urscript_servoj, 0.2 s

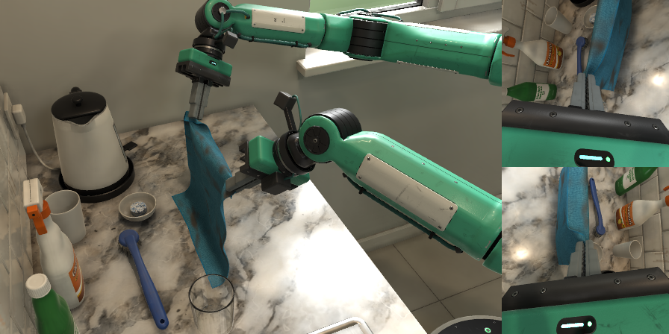R joints 80 56 -60 57 -70 79 -110, 756 -500 1148, 42 56 -71, 81 11 57, 3. L joints 91 -8 -82 56 -112 54 -32, 760 -253 1152, 53 -50 -68, -79 0 -61, 3. Torso joints 681. Camera 964 335 1697, -28 -72 -63, -93 37 0
servoj([1.3993, 0.9825, -1.0456, 0.9867, -1.2276, 1.3748, -1.9178]) # right
rq_move(249) # right
servoj([1.5902, -0.1393, -1.4247, 0.9749, -1.9583, 0.9356, -0.5554]) # left
rq_move(249) # left
set_torso([0.681])

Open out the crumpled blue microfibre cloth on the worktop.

servoj([1.3683, 1.0180, -1.0377, 1.0413, -1.2124, 1.3554, -1.9318]) # right
rq_move(255) # right
servoj([1.5703, -0.1263, -1.4090, 1.0186, -1.9739, 0.9668, -0.5287]) # left
rq_move(255) # left
set_torso([0.680])
